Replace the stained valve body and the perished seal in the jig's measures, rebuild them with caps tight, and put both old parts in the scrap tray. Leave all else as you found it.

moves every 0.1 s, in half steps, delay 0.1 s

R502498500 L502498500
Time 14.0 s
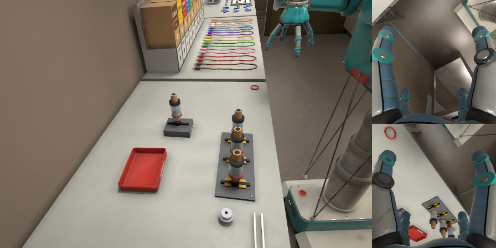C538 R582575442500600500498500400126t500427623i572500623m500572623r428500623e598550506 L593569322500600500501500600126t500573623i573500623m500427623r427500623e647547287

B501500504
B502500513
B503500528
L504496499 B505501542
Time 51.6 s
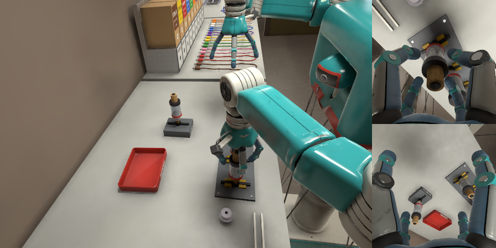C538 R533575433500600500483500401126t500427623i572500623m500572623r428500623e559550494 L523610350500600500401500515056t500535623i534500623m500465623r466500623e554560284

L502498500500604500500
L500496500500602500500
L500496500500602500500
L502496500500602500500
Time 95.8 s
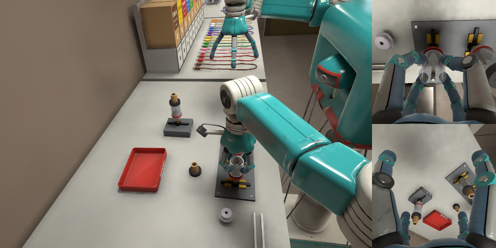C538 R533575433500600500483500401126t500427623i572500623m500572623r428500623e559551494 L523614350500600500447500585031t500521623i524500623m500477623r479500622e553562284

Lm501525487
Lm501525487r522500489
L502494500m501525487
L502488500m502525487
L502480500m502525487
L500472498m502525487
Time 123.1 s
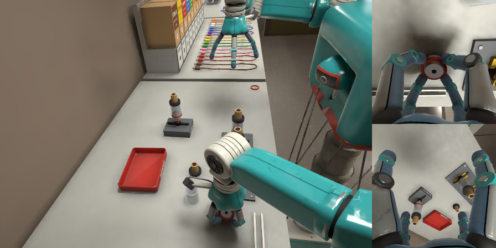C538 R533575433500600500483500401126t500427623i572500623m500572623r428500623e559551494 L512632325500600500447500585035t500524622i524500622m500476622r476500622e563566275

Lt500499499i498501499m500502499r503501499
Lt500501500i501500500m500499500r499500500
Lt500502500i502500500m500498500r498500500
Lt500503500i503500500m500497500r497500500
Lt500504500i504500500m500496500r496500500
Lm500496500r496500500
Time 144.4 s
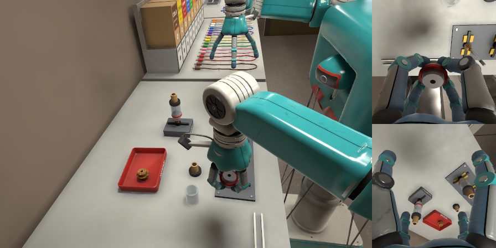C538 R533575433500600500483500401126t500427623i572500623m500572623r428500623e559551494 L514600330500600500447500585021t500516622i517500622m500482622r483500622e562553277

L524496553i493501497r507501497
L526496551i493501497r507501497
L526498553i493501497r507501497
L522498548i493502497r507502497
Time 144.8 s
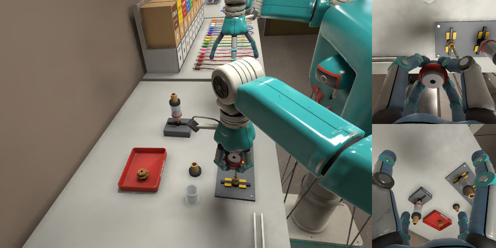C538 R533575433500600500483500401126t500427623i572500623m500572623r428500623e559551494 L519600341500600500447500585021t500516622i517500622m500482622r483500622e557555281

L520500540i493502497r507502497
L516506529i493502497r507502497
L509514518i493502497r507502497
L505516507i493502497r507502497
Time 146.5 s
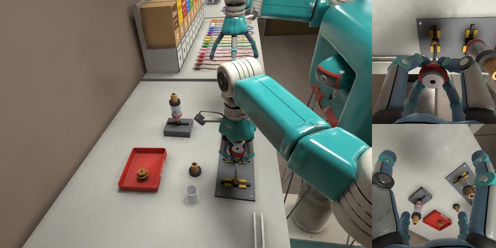C538 R533575433500600500483500401126t500427623i572500623m500572623r428500623e559551494 L522606350502600496447504584021t500516622i517500621m500482622r484500621e551558287

Li493502497r507502497
Li493502497r507502497
Li493502497r507502497
Li493502497r507502497
L502498498i493502497r507502497
L502500498i493502497r507502497
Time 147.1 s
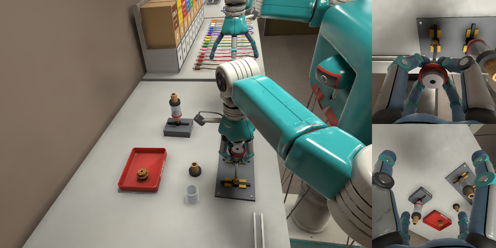C538 R533575433500600500483500401126t500427623i572500623m500572623r428500623e559551494 L522606350503600495447505584021t500516622i517500621m500482622r484500621e551558287

L502500498i493502497r507502497
L502502500i493502497r507502497
L502502502i493502497r507502497
L502504502i493502497r507502497
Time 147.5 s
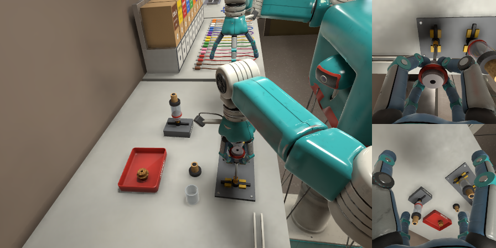C538 R533575433500600500483500401126t500427623i572500623m500572623r428500623e559551494 L522607350503600495447505584021t500516622i517500621m500482622r484500621e551559287

L502504502i493502497r507502497
L502506500i493502497m500504499r507502497
L502504500i493502497r507502497
L502504500i493502497r507502497
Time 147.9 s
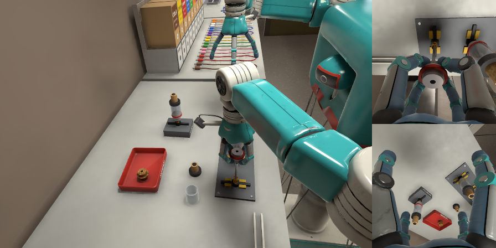C538 R533575433500600500483500401126t500427623i572500623m500572623r428500623e559551494 L522609350503600495447505584021t500516622i517500621m500482622r484500621e551560287

L502504500i493502497m500505498r507502497
L500504500i493502497r507502497
L500504500i493502497r508502497
L500504500i493503497r508503497
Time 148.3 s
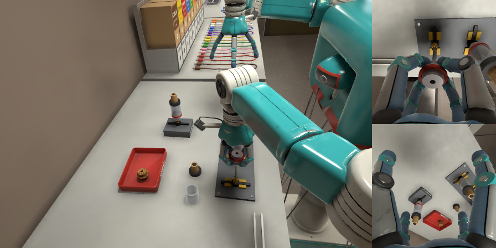C538 R533575433500600500483500401126t500427623i572500623m500572623r428500623e559551494 L522610350503600495447505584021t500516622i517500621m500482622r484500621e551561287

L502502498i493503497r507503496
L502500498i493503497r507503496
Li493503497r507503496
Li493503497r507503497
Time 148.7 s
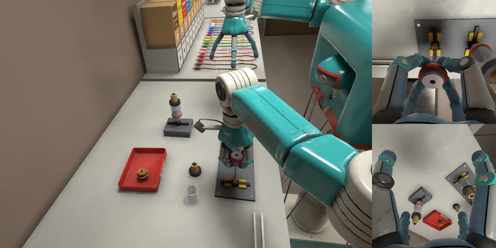C538 R533575433500600500483500401126t500427623i572500623m500572623r428500623e559551494 L522611350503600495447505584021t500516622i517500621m500482622r484500621e551561287

Li493503497r507503497
Li493503497r507503497
Li493503497r507503497
L502498500i493503497r507503497
L502500500i493503497r507503497
L502504498i493503497r507503497
L502506498i493503497r507503497
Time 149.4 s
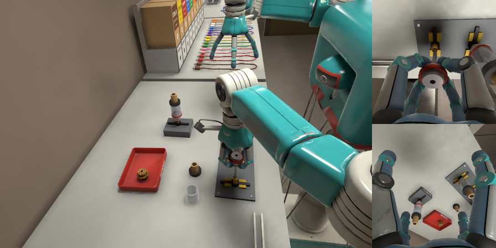C538 R533575433500600500483500401126t500427623i572500623m500572623r428500623e559551494 L522612350503600495447505584021t500516622i517500621m500482622r484500621e551562287

L502508498i493503497r507503497
L502510498i493503497r507503497
L502514498i493503497r507503497
L502514500i493503497r507503497
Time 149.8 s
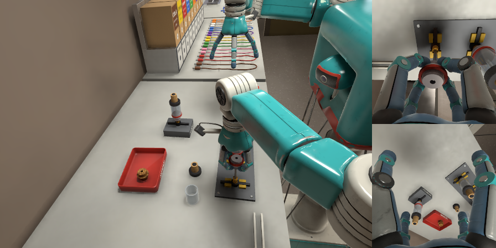C538 R533575433500600500483500401126t500427623i572500623m500572623r428500623e559551494 L522615350503600495447506584021t500516622i517500621m500482622r484500621e551563287

L500514500i492503497m500504499r507503497
L500516500i492503497r507503497
L502518500i493503496r507503496
L504516503i493503496r508503496
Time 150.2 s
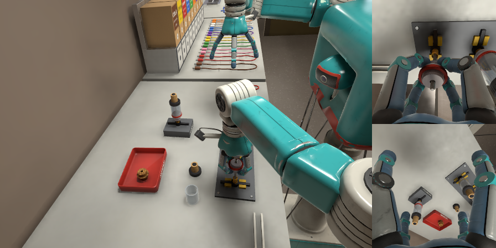C538 R533575433500600500483500401126t500427623i572500623m500572623r428500623e559551494 L522619350503600495447505584021t500516622i516500621m500482623r483500621e551565287

L502516502i493503497r507503497
L502516500i493503497r507503497
L502514498i493503497r507503497
L502512498i493503497r507503497
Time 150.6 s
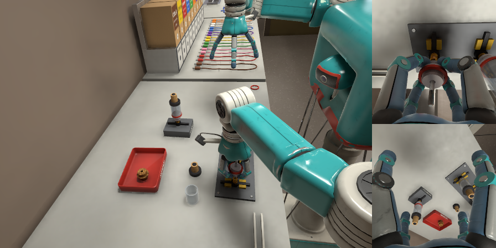C538 R533575433500600500483500401126t500427623i572500623m500572623r428500623e559551494 L522623350503600495447505584021t500516622i517500621m500482623r484500621e551567287

L502510500i493503497m500505498r507503497
L502506500i493503497r507503497
L502502500i493503497r507503497
L500500498i493503497r507503497
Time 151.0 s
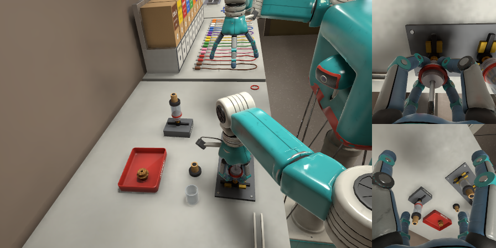C538 R533575433500600500483500401126t500427623i572500623m500572623r428500623e559551494 L522626350503600495447505584021t500516622i517500621m500482623r484500621e551568287

Li493503497r507503497
Li493503497r507503497
L502496500i493503497r507503497
Li493503497r507503497
Lt500497499i494502498m500503499r506502498
Lt500499499i498501499m500501499r502501499
Lt500501500i501500500m500499500r499500500
Lt500502500i502500500m500498500r498500500
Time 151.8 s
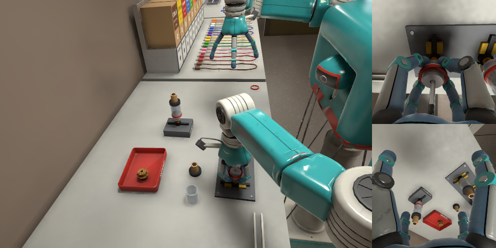C538 R533575433500600500483500401126t500427623i572500623m500572623r428500623e559551494 L522626350503600495447505584022t500517622i517500621m500482623r483500621e551568287

Lt500503500i503500500m500497500r497500500
Lt500504500i504500500m500496500r496500500
Lt500513500i513500501m500488500r487500501
Li513500501r487500501
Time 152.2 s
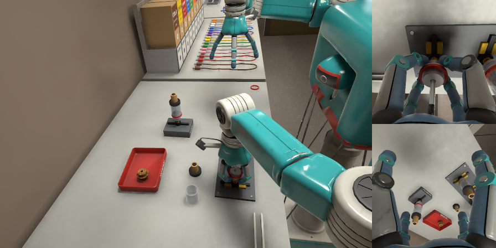C538 R533575433500600500483500401126t500427623i572500623m500572623r428500623e559551494 L522626350503600495447505584030t500521622i521500622m500478623r479500622e551568287

Lr489500501
Lt500504501i504500501r496500501
Lm500498501
hold
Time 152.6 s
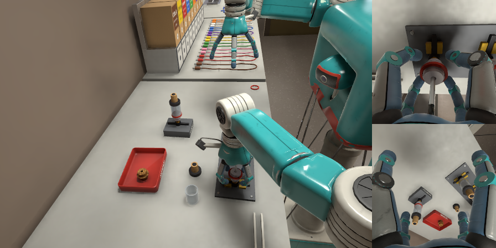C538 R533575433500600500483500401126t500427623i572500623m500572623r428500623e559551494 L522626350503600495447505584052t500533623i532500623m500467623r468500623e551568287

Lm500499500
hold
Li501500500r499500500
hold
L502490498
L502482498
L502470500
L504460501
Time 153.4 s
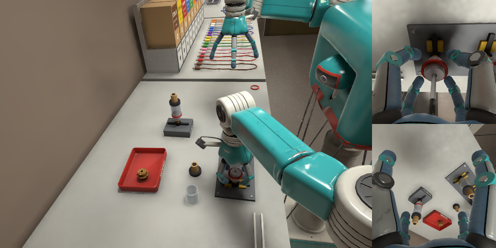C538 R533575433500600500483500401126t500427623i572500623m500572623r428500623e559551494 L522623350503600495447505584052t500533623i533500623m500467623r467500623e551567287

L504452501
L504448499
L504440499
L500434498
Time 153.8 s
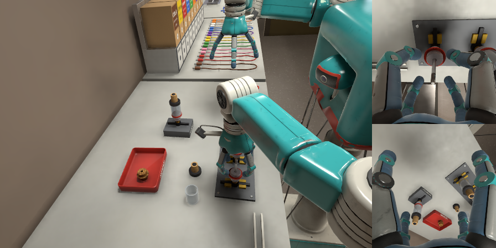C538 R533575433500600500483500401126t500427623i572500623m500572623r428500623e559551494 L523613350503600495447505584052t500533623i533500623m500467623r467500623e551562287

L489434494502500502500e502464500
L475440492
L456462487502500500500
L439486486502500500500
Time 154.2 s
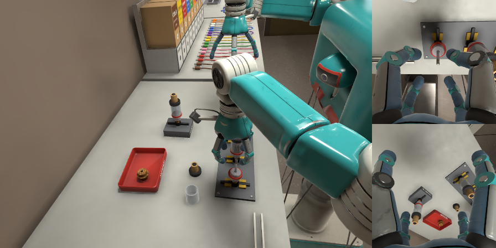C538 R533575433500600500483500401126t500427623i572500623m500572623r428500623e559550494 L517601348502600497447504585052t500533623i533500623m500467623r467500623e551556287

L434498483502500502500
L436498483502500502500
L440496482502500502500
L440496480502500502500
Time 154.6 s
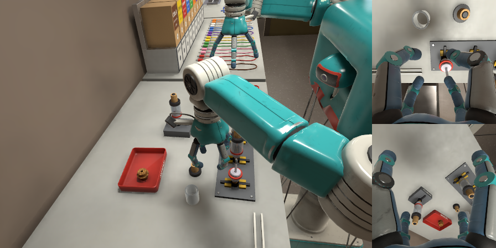C538 R533575433500600500483500401126t500427623i572500623m500572623r428500623e559550494 L503602345501600498446502584052t500533623i533500623m500467623r467500623e548557291

L440506480502500502500
L444518483502500502500
L463538490502500502500
L483554493
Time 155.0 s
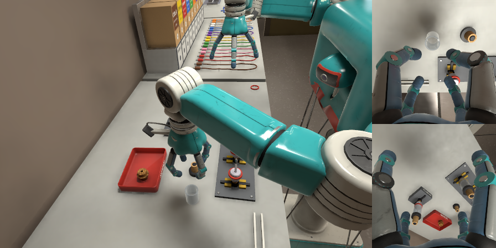C538 R533575433500600500483500401126t500427623i572500623m500572623r428500623e559550494 L491606341500600500447501584052t500533623i533500623m500467623r467500623e546560294

L498564498
L502564500
L504558501
L502550500
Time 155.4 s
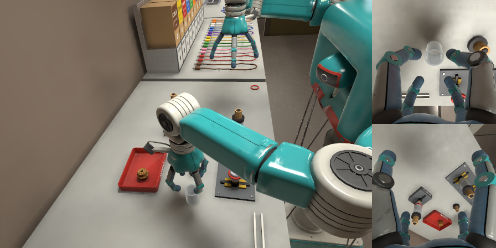C538 R533575433500600500483500401126t500427623i572500623m500572623r428500623e559550494 L491620341500600500446500584052t500533623i533500623m500467623r467500623e546566294

L502542500
L500534500
L500526500
L500518500
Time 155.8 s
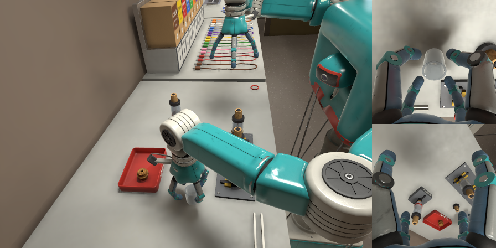C538 R533575433500600500483500401126t500427623i572500623m500572623r428500623e559550494 L490629341500600500446500584052t500533623i533500623m500467623r467500623e546570295

hold
L502500500
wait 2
Lt500491500i491500500m500508500r509500500
Lt500487500i488500500m500512500r512500500
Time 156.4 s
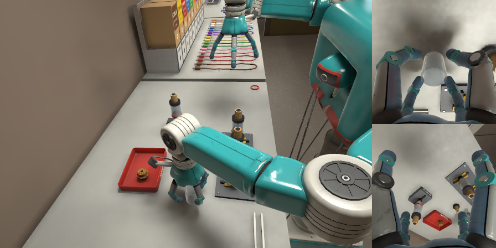C538 R533575433500600500483500401126t500427623i572500623m500572623r428500623e559550494 L490630341500600500446500584052t500532623i533500623m500468623r467500623e546571295

Lt500487500i488500500m500512500r513500500
Lt500494500i494500500m500510500r506500500
Lt500498499i498500499m500502499r503500499
Lt500494497i493500497m500507497r508500497
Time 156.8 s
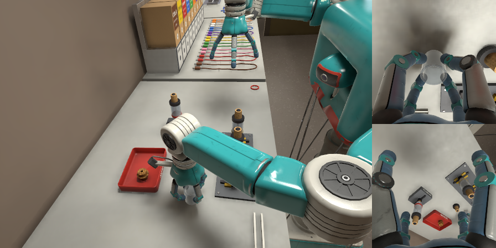C538 R533575433500600500483500401126t500427623i572500623m500572623r428500623e559550494 L490630341500600500446500584034t500523624i523500624m500476624r476500624e546571295

Lt500490495i488500495m500512494r513500494
Lt500490496i487500495m500514494r514500494
Li488500495
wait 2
L502490500
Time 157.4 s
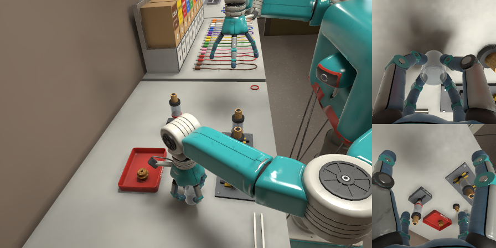C538 R533575433500600500483500401126t500427623i572500623m500572623r428500623e559550494 L490630341500600500446500584032t500521623i522500623m500476623r477500623e546571295

L502480500
L502470502
L500464502
L500454500
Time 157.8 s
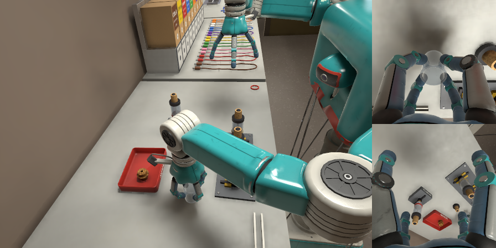C538 R533575433500600500483500401126t500427623i572500623m500572623r428500623e559550494 L490626342500600500446500584032t500521623i522500623m500476623r477500623e546569295

L500446498
L502436498
L504430499
L506428501
